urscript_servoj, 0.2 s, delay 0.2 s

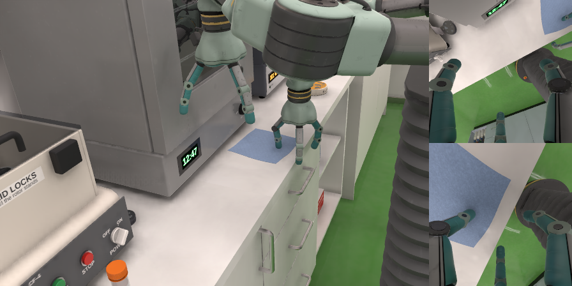R joints 81 12 -102 95 -130 93 67, 458 5 13, 2 0 -100, -99 15 -2, 93, tips 0 -57 146, 46 27 146, -46 27 147. L joints 105 49 -92 93 -122 123 -88, 513 300 262, 0 0 -100, 0 -100 0, 142, tips 0 82 147, 71 -41 147, -71 -41 147. Torso joints 407. Camera 151 970 582, 45 -76 -47, -88 -47 -9
servoj([1.4094, 0.2072, -1.7746, 1.6636, -2.2615, 1.6161, 1.1713]) # right
rq_move(88) # right
set_thumb([0.000, -0.057, 0.146]) # right
set_index([0.046, 0.027, 0.146]) # right
set_middle([-0.046, 0.027, 0.147]) # right
servoj([1.8408, 0.8526, -1.5982, 1.6287, -2.1316, 2.1527, -1.5282]) # left
rq_move(0) # left
set_thumb([0.000, 0.082, 0.147]) # left
set_index([0.071, -0.041, 0.147]) # left
set_middle([-0.071, -0.041, 0.147]) # left
set_torso([0.407])

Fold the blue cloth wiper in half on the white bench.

servoj([1.4134, 0.2186, -1.8535, 1.8221, -2.4737, 1.6047, 1.3372]) # right
rq_move(110) # right
set_thumb([0.000, -0.051, 0.147]) # right
set_index([0.045, 0.026, 0.146]) # right
set_middle([-0.045, 0.025, 0.147]) # right
servoj([1.8408, 0.8521, -1.5984, 1.6277, -2.1316, 2.1526, -1.5288]) # left
